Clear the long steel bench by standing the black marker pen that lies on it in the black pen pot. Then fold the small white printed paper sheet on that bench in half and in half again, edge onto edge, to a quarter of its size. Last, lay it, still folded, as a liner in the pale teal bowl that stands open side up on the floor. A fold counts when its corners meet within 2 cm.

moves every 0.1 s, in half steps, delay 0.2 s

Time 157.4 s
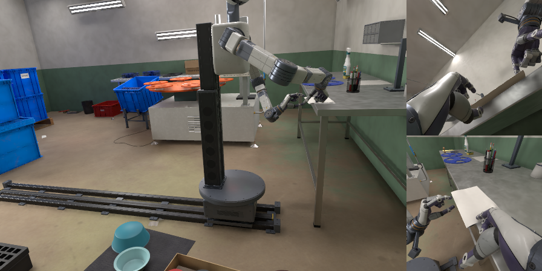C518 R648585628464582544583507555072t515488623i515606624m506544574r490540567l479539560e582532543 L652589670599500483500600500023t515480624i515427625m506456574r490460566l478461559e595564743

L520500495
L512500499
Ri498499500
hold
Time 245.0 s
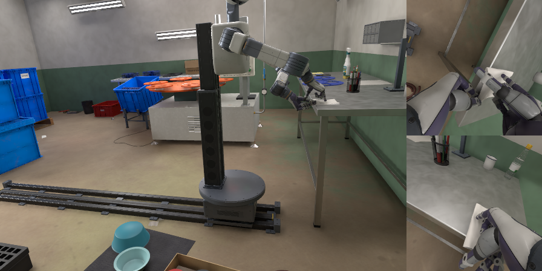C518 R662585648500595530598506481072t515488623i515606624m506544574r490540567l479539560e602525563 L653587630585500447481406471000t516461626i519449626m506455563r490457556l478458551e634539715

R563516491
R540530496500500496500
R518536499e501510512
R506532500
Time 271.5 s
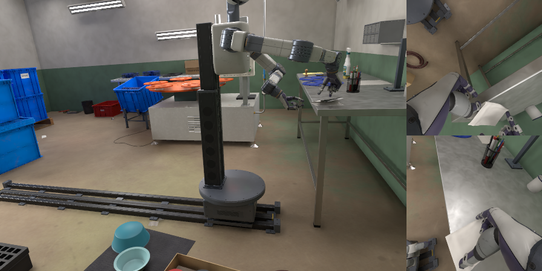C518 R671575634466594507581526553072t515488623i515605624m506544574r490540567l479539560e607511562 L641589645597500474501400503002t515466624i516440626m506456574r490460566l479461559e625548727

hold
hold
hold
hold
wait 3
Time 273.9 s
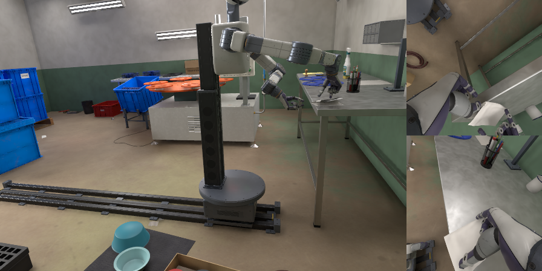C518 R671579633469595509581522554072t515488623i515606624m506544574r490540567l479539560e606514561 L641589645597500474501400503002t515466624i516440626m506456574r490460566l479461559e625548727

R497518488
R497518490
R498518494
R500512496
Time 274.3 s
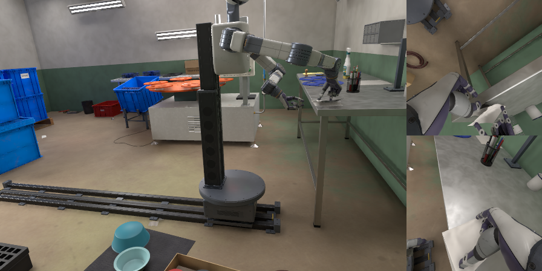C518 R670582631469595509582521554072t515488623i515606623m506544574r490540567l479539560e605515560 L641589645597500474501400503002t515466624i516440626m506456574r490460566l479461559e625548727

Ri499499500
R498510498
hold
hold
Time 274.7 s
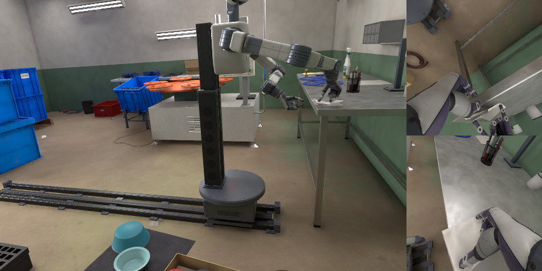C518 R670584630470595510582520554072t515488623i516606623m506544574r490540567l479539560e604516559 L641589645597500474501400503002t515466624i516440626m506456574r490460566l479461559e625548727

Ri498498500
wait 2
Ri498497501
Ri498495502
Ri498493502
Ri498492502
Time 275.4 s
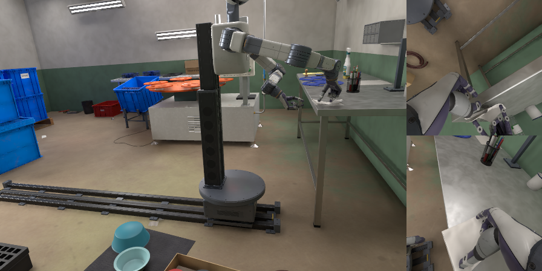C518 R670584630471595510582520554072t515488623i516606623m506544574r490540567l479539560e604516559 L641589645597500474501400503002t515466624i516440626m506456574r490460566l479461559e625548727

Ri498491502
Ri499492502
Ri499492502
Ri500492502
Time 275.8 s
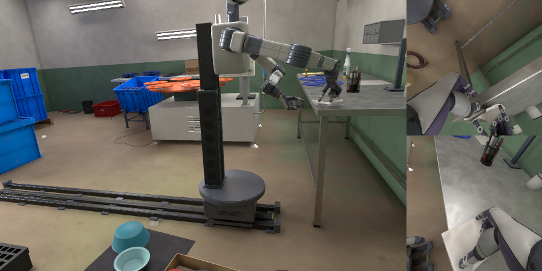C518 R670584630471595510582519554070t515488623i515602624m506544574r490540567l479539560e604516559 L641589645597500474501400503002t515466624i516440626m506456574r490460566l479461559e625548727

Ri500492502
hold
Ri500493501
Ri500494501
R496506498i500495501
R498498498
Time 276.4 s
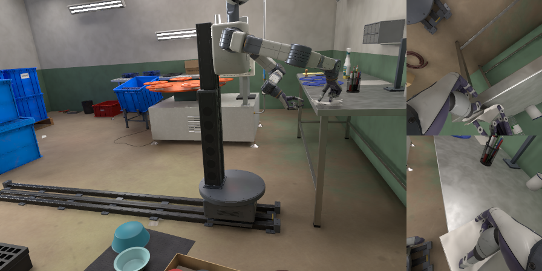C518 R670584630471595510582519554067t515488623i515596626m506544574r490540567l479539560e604516559 L641589645597500474501400503002t515466624i516440626m506456574r490460566l479461559e625548727

R502484502
R508468506i500499500
R520462509i500505499
R532470510i500511498
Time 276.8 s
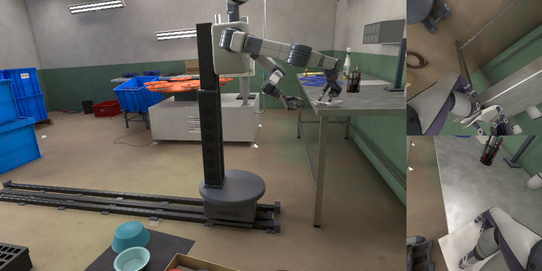C518 R670582630470595509582521554065t515488623i515593627m506544574r490540567l479539560e604516559 L641589645597500474501400503002t515466624i516440626m506456574r490460566l479461559e625548727

R530482508i500511497
R518492507i500508498
hold
hold
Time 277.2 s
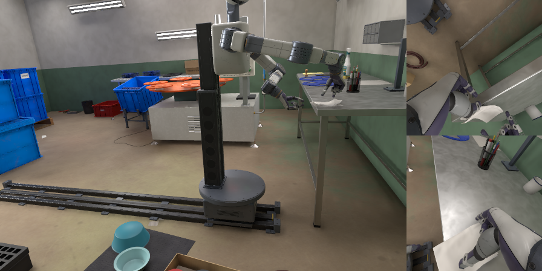C518 R675577632469595509581521554071t515488623i515603624m506544574r490540567l479539560e607513563 L641589645597500474501400503002t515466624i516440626m506456574r490460566l479461559e625548727

hold
R493506490
R485512479
R483520475
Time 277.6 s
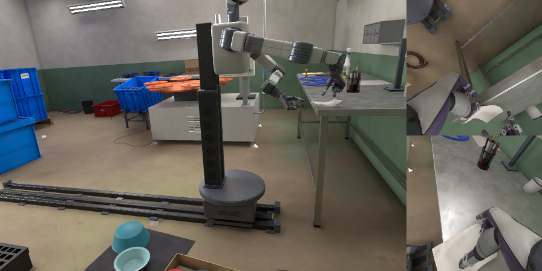C518 R675576632469595509581521554072t515488623i515606624m506544574r490540567l479539560e607513564 L641589645597500474501400503002t515466624i516440626m506456574r490460566l479461559e625548727

R489522481
R495524490e496506496
R500522494
R500520494
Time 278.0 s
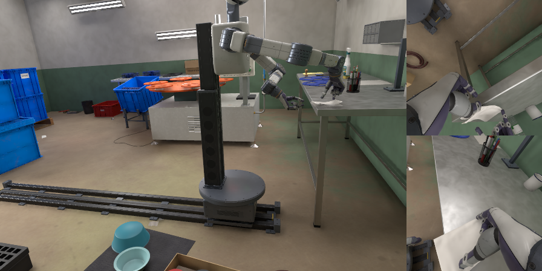C518 R673580628469595509581521554072t515488623i515606624m506544574r490540567l479539560e605515560 L641589645597500474501400503002t515466624i516440626m506456574r490460566l479461559e625548727

R500520496
R500516496
R500512498
hold
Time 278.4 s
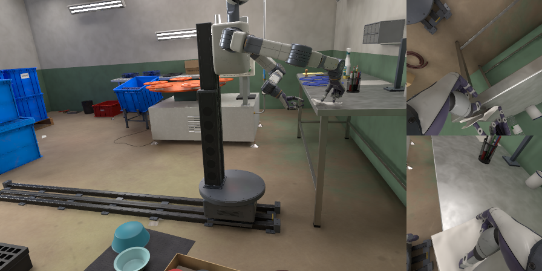C518 R673584627469595509581521554072t515488623i515606624m506544574r490540567l479539560e605516560 L641589645597500474501400503002t515466624i516440626m506456574r490460566l479461559e625548727

hold
hold
hold
R498504500
R498498500
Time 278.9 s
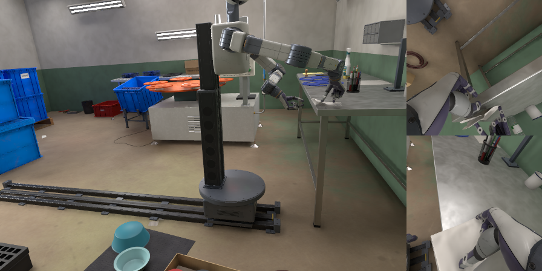C518 R673584627470595510582520554072t515488623i516605624m506544574r490540567l479539560e604516560 L641589645597500474501400503002t515466624i516440626m506456574r490460566l479461559e625548727

R500486500
R500472500
R500456496
R499448490
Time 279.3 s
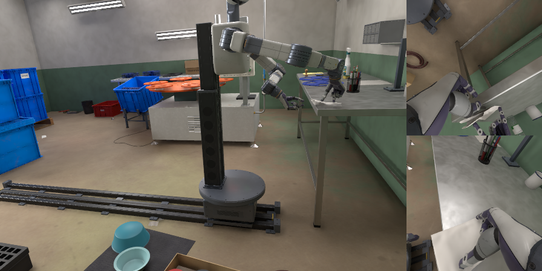C518 R673582627469595509582521554072t515488623i515606624m506544574r490540567l479539560e604516560 L641589645597500474501400503002t515466624i516440626m506456574r490460566l479461559e625548727

R497442476500504500500
R496444464502508498500e484466461
R494458454504518494500
R492472454506528490500
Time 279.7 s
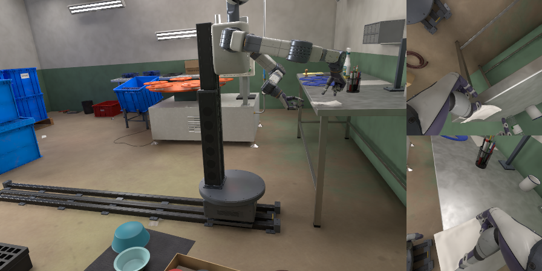C518 R672572624470595510582521553072t515488623i515606624m506544574r490540567l479539560e604511557 L641589645597500474501400503002t515466624i516440626m506456574r490460566l479461559e625548727

R490486453507536488500
R490490453509538488500
R490492453509540488500
R490492455509538488500
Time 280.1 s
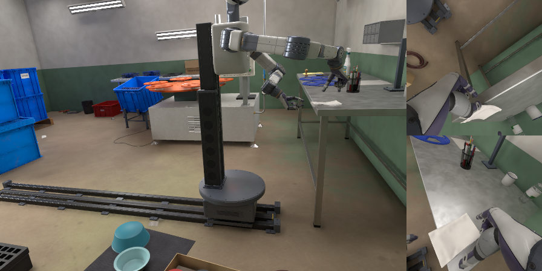C518 R671567615479596518592513536072t515488623i515606624m506544574r490540567l479539560e597507546 L641589645597500474501400503002t515466624i516440626m506456574r490460566l479461559e625548727

R492492458507538488500
R492494464507534488500
R493496476504524492500
R497498486502512496500
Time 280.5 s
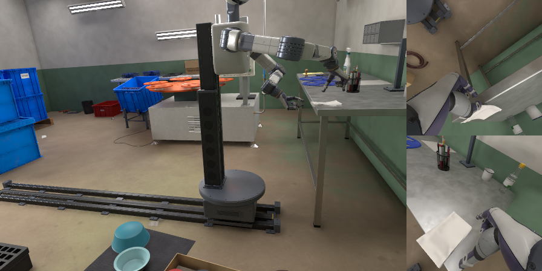C518 R670565607492596527599504512072t515488623i515606624m506544574r490540567l479539560e588507537 L641589645597500474501400503002t515466624i516440626m506456574r490460566l479461559e625548727

hold
R500502498500502500500
R500502500
hold
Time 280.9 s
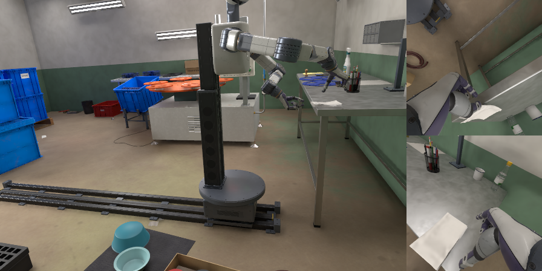C518 R670565605498596529600501504072t515488623i515606624m506544574r490540567l479539560e584508534 L641589645597500474501400503002t515466624i516440626m506456574r490460566l479461559e625548727

hold
R494504508498490504500e506490502 Lt500512500i499488500
R487508513496480506500e510486505 Lt500517500i499483500
R483512521494472510500
R479516525493466512500
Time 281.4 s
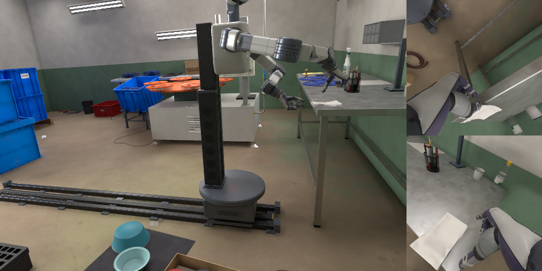C518 R669565605497596529600502505072t515488623i515606624m506544574r490540567l479539560e585508534 L641589645597500474501400503005t515467624i515439626m506456574r490460566l479461559e625548727

R477516529493464514500 Li500498500
R475516529493462514500
R475516529493462514500
R475520527493462514500
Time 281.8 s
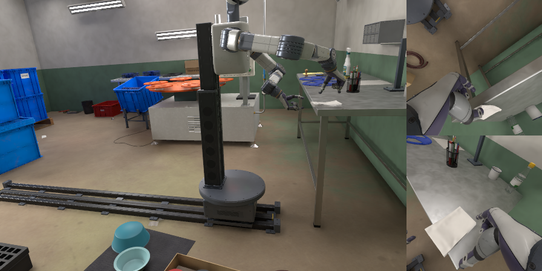C518 R665568609484596523596510526072t515488623i515606624m506544574r490540567l479539560e588506537 L641589645597500474501400503027t514482624i515424626m506456574r490460566l479461559e625548727

R481530523493472512500 L498500496
R487542521496482508500 L497500488
R493550516 L493498476
R497548510 L490498465
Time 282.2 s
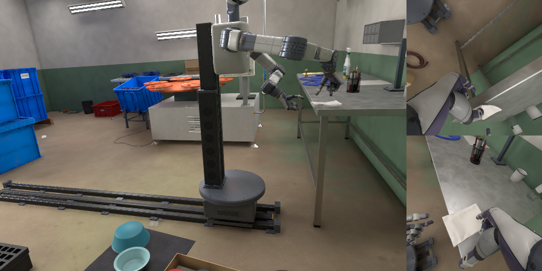C518 R660572614471595513586520547072t515488623i515606624m506544574r490540567l479539560e593508541 L641589645597500474501400503028t514483624i515424626m506456574r490460566l479461559e625548727

R500540504e504514508 L488498459500498500500e500510452
R498530500 L492498458502494500500
R498520500 L498496456502490500500
R496512500 L500498456504488500500
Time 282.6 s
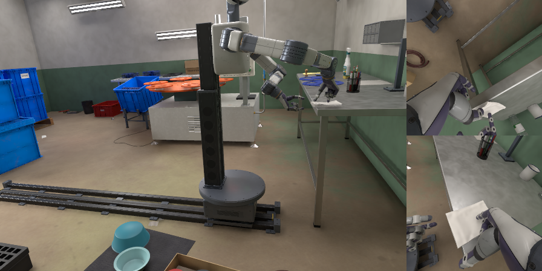C518 R659581616469595511584522550072t515488623i515606624m506544574r490540567l479539560e594512544 L639589639597500474501400503028t514483624i515424626m506456574r490460566l479461559e625550721

R490506501 L502500462504488500500
R484504503 L502500470504490500500
R482504503
R484504505i500498501 L500500494500498500500
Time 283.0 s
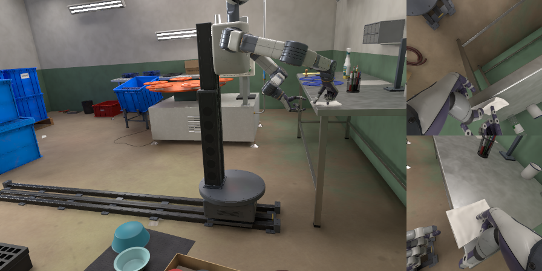C518 R658584616470595511584521550072t515488623i515607623m506544574r490540567l479539560e594513544 L639588631598501481501400500028t514483624i515424626m506456574r490460566l479461559e624552709

L500500500
hold
Ri501498501
hold
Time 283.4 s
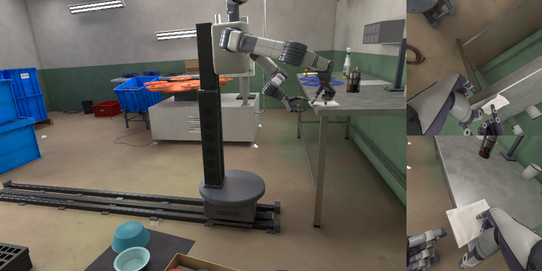C518 R655584617470595511584520550072t515488623i515606623m506544574r490540567l479539560e593513543 L639588629599501484501400500028t514483624i515424626m506456574r490460566l479461559e623553706

hold
Ri500498501 L510498499
L520494497
L530494496
L534494496
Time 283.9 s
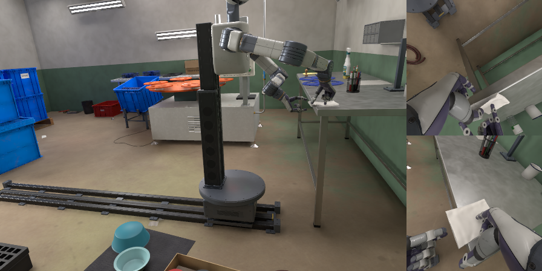C518 R655584617470595511584520550072t515488623i516606624m506544574r490540567l479539560e593513543 L640588629599501484501400500028t514483624i515424626m506456574r490460566l479461559e623553706

L536498496
L534500496
L526504495
L516506497
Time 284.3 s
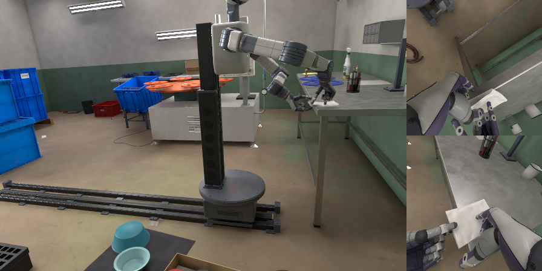C518 R655584617470595511584520550072t515488623i516606624m506544574r490540567l479539560e593513543 L647587628599501484501400500028t514483624i515424626m506456574r490460566l479461559e625551707

Ri499498501 L508506498
L504506500
L502504500
hold
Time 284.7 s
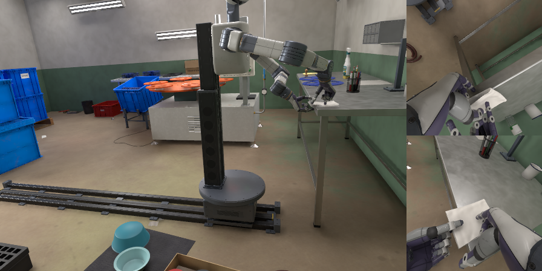C518 R655584617470595511584520550071t515488623i515605624m506544574r490540567l479539560e593513543 L650588628599501484501400500028t514483624i515424626m506456574r490460566l479461559e626550707

hold
Ri499501500
hold
Lt500495500i500506500
R498504498i500501500
Lt500495500i500506500
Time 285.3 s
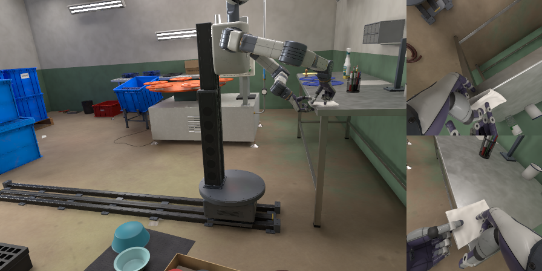C518 R655584617470595511584520550071t515488623i515605624m506544574r490540567l479539560e593513543 L650588628599501484501400500028t514483624i515424626m506456574r490460566l479461559e626550707

Lt500496500i500506500
Lt500497500i500506500
Lt500497500i500506499
Lt500496500i500506500
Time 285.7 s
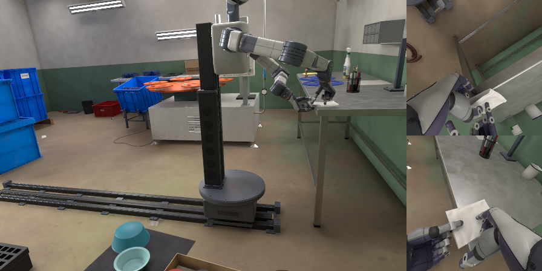C518 R655584617470595511584520550071t515488623i515605624m506544574r490540567l479539560e592513543 L650588628599501484501400500018t515477624i515432626m506456574r490460566l479461559e626550707

Lt500496500i500506500
Ri499501499 Lt500496500
Lt500496500i501506500
Ri499502499 Lt500496500i501506500
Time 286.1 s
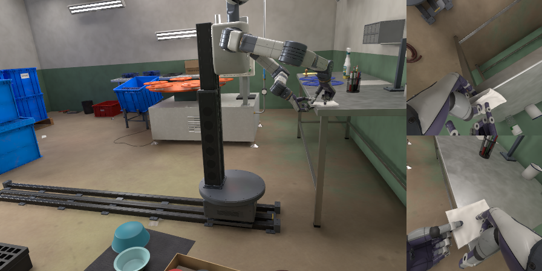C518 R655584617470595511584520550071t515488623i515605624m506544574r490540567l479539560e593513543 L650588628599501484501400500010t515473624i515439626m506456574r490460566l479461559e626550707

Lt500496500i501506500
Ri500503499 Lt500496500i501506500
Ri500503499 Lt500496500i501506499
Ri500503499 Lt500496500i501506499
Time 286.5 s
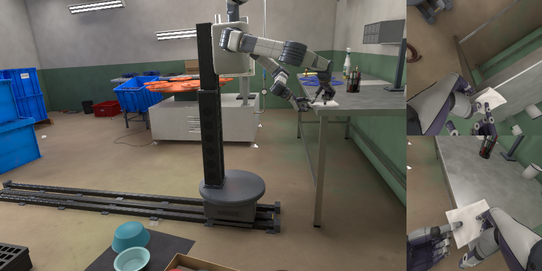C518 R655584617470595511584520550071t515488623i515604624m506544574r490540567l479539560e593513543 L650588628599501484501400500002t515468624i516445626m506456574r490460566l479461559e626550707

Lt500495500i500505498
Lt500495500
Lt500494500
Lt501495499i501504499
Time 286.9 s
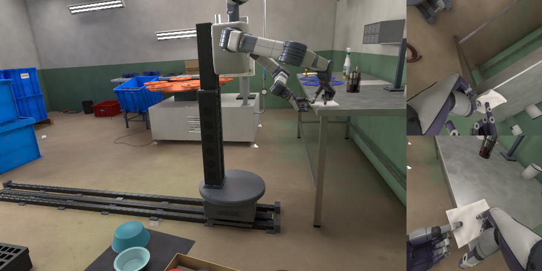C518 R655584617470595511584521550072t515488623i515606623m506544574r490540567l479539560e592513543 L650588628599501484501400500000t515465625i517451625m506456574r490460566l479461559e626550707

Lt501490497i502509497m500500498r500500499l500500499
Lt501484495i502513495m500500497r500500497l501500497
Ri499500500 Lt501483494i502515493m500500497
Lm500500497r500500497
Ri499499500 Lm500500497r500500497l501499497
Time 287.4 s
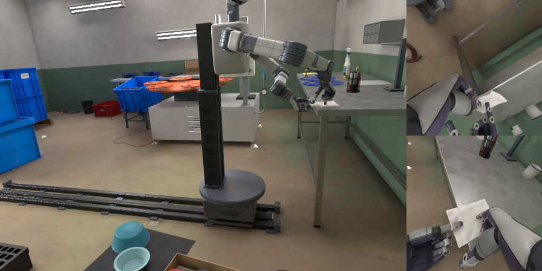C518 R655584617470595511584521550072t515488623i515607623m506544574r490540567l479539560e593513543 L650588628599501484501400500000t515465625i517451625m506456573r490460565l479461558e626550707

Lm500500497
Lm500500497r500500497
Lm500500497r500500497l500500498
Ri500498501 Lm500500497l500500498
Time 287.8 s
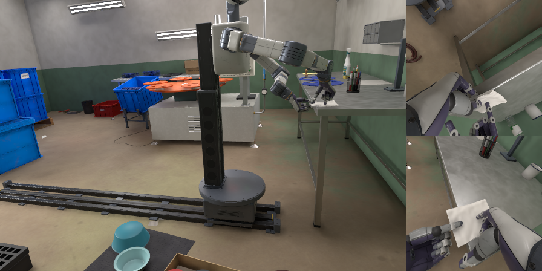C518 R655584617470595511584521550072t515488623i515607623m506544574r490540567l479539560e593513543 L650588628599501484501400500000t516464625i519451625m506456569r490460561l479460555e626550707

Lm500500497r500499498
Lm500500497l500499499
Ri500498501 Lm500499498r499499499l500499499
R498494500 Lr499499499
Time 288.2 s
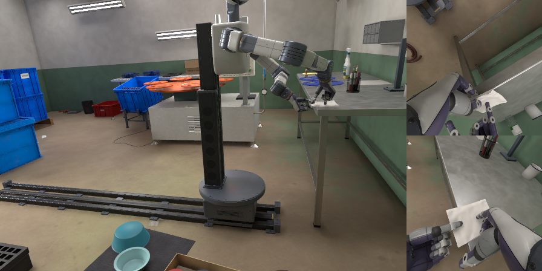C518 R655584617470595511584520550072t515488623i515607623m506544574r490540567l479539560e593513543 L650588628599501484501400500000t516464625i520450625m506456565r491460558l479460553e626550707

R498482498 Lm500499499l500499499
R498460494 Lr500499499
R497440488 Lr500499499l500499499
R488428469i500501500
